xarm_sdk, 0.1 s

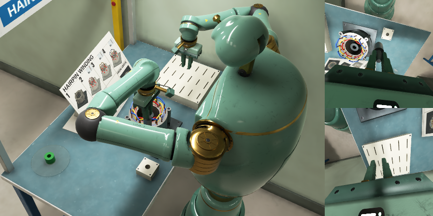R 353 -331 228, 0 0 -100, 100 0 0, 18. L 327 48 292, -2 0 -100, 0 100 0, 16. Base. Camera -148 823 1334, 31 -59 -74, -87 -49 2
right.set_servo_cartesian([352.6, -330.9, 227.7, 180.0, 0.1, 90.2])
right.set_gripper_position(143)
left.set_servo_cartesian([326.9, 48.2, 292.5, 179.8, -0.9, -180.0])
left.set_gripper_position(120)
base.move(0.0, 0.0, 0.0)

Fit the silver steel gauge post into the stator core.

right.set_servo_cartesian([352.6, -331.0, 227.8, 180.0, 0.0, 90.2])
left.set_servo_cartesian([353.2, 0.7, 295.1, 180.2, -0.7, -180.0])
left.set_gripper_position(2)
base.move(0.0, 0.1, 0.0)
